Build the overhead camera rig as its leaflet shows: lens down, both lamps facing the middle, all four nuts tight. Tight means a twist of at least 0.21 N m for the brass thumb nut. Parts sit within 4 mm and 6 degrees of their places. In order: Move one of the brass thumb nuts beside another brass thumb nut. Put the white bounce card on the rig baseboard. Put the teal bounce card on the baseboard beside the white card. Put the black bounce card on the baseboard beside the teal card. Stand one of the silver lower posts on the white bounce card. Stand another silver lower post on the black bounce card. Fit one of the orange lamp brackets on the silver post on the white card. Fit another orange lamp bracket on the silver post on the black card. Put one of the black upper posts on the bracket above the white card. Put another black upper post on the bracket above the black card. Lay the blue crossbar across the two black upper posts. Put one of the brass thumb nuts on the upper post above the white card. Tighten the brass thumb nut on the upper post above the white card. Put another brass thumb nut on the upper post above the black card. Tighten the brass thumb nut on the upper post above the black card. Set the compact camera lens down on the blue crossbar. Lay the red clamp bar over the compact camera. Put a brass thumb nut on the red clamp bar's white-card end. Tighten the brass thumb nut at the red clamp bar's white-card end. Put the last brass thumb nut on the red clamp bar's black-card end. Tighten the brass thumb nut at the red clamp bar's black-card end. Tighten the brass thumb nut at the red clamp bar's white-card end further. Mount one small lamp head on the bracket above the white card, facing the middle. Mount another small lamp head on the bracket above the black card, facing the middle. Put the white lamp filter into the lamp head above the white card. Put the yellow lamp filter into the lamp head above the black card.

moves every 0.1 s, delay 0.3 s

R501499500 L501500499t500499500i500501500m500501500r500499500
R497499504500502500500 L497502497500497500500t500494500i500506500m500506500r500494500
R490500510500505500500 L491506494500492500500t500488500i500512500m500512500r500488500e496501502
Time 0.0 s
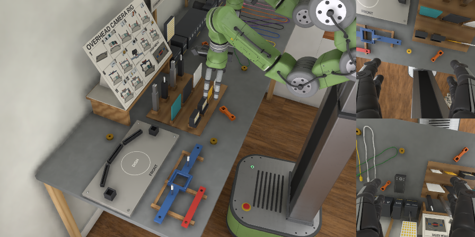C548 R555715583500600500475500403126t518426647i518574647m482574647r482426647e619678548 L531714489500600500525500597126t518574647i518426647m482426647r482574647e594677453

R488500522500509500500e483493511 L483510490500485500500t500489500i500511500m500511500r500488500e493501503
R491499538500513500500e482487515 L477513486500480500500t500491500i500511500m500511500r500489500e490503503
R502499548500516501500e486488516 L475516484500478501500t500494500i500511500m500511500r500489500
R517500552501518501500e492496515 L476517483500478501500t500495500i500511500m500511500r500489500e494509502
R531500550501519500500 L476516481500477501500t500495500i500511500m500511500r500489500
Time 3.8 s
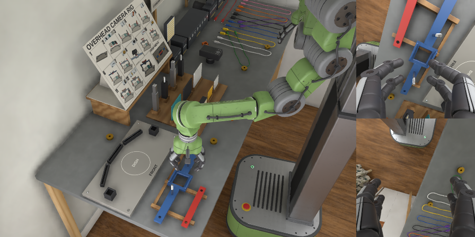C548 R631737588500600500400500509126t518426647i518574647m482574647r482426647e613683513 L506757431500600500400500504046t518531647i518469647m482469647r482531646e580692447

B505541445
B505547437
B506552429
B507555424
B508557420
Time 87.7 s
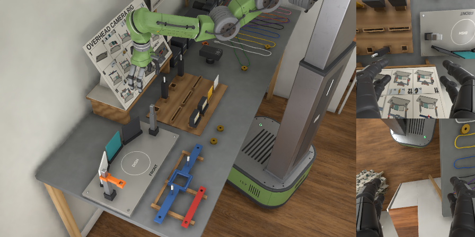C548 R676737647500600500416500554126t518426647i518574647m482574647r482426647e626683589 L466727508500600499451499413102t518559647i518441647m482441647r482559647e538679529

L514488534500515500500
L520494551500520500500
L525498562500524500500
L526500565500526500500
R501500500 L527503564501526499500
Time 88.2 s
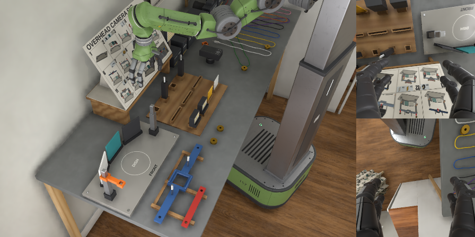C548 R676737646500600500416500554126t518426647i518574647m482574647r482426647e626683589 L470724517499600499438499421102t518559647i518441647m482441647r482559647e544680535

L526505562501526499500
L526505560501526499500
L527506560501526499500
L529507561501526499500
L531510563501527500500
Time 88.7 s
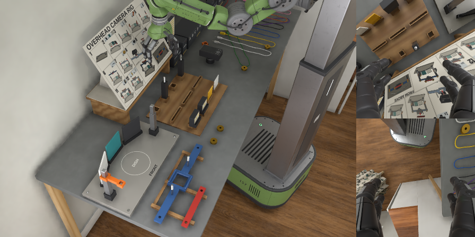C548 R676737647500600500416500554126t518426647i518574647m482574647r482426647e626683589 L482725550499600499410499457102t518559647i518441647m482441647r482559647e557683545

L533513560501527500500
L534516556501526499500
L535520553501526499500
L536523554501526500500
L537524553501526500500
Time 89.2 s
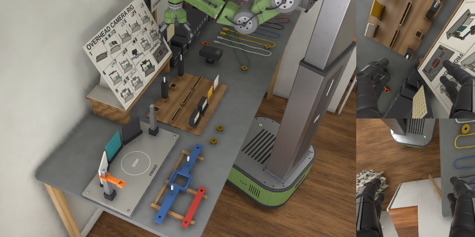C548 R676737647500600500416500554126t518426647i518574647m482574647r482426647e626683589 L497730581499600499400499503102t518559647i518441647m482441647r482559647e565686550

L538524552501526500500
L538526551502526499500
L538528550502526499500
L539528550502526500500
L539527550501526500500
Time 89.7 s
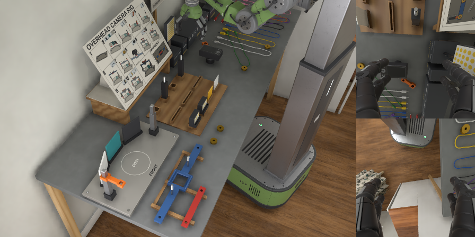C548 R676737647500600500416500554126t518426647i518574647m482574647r482426647e626683589 L514741606499600499410500544102t518559647i518441647m482441647r482559647e569689554

L538526546501524500500
L534523540502521499500
L526517528502515499500
L516510517502508500500
L508505508
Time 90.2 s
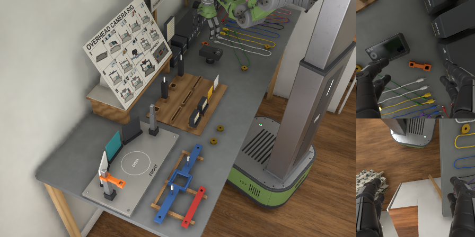C548 R676737647500600500416500554126t518426647i518574647m482574647r482426647e626683589 L535756634499600499442501582102t518559647i518441647m482441647r482559647e569690567

hold
hold
hold
hold
hold
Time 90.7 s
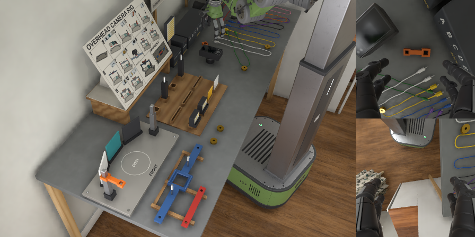C548 R676737647500600500416500554126t518426647i518574647m482574647r482426647e626683589 L541760640500600500451500587102t518559647i518441647m482441647r482559647e570689570

L500500499
L500500498
L500500498
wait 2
L501507499
L501516499
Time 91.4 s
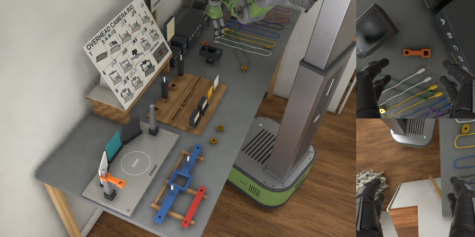C548 R676737647500600500416500554126t518426647i518574647m482574647r482426647e626683589 L540761640500600501451499587102t518559647i518441647m482441647r482559647e569689569

L501525499
L500528501
L500525500500500500500
L500516500
L500508500
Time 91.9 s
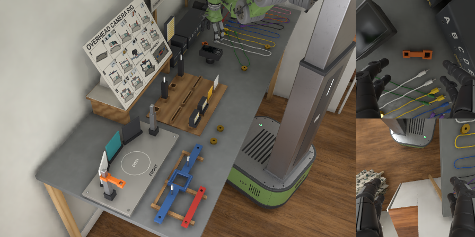C548 R676737647500600500416500554126t518426647i518574647m482574647r482426647e626683589 L541768640500600500451500587102t518559647i518441647m482441647r482559647e569690571

hold
hold
hold
L501508501
L501518503500501500500t500495500i500502500m500502500r500498500
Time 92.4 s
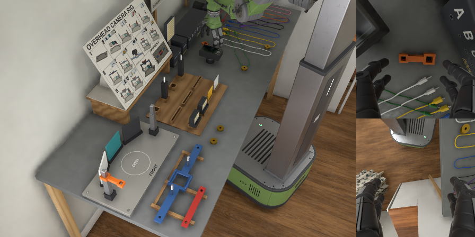C548 R676737647500600500416500554126t518426647i518574647m482574647r482426647e626683589 L540775641500600500451500587102t518559647i518441647m482441647r482559647e568690573

L501522502t500490500i500508500m500508500r500493500
L500518500t500487500i500511500m500511500r500489500
L501510499t500492500i500511500m500511500r500489500
Lt500496500i500512500m500511500r500489500
Lt500509500i500499500m500512500r500489500
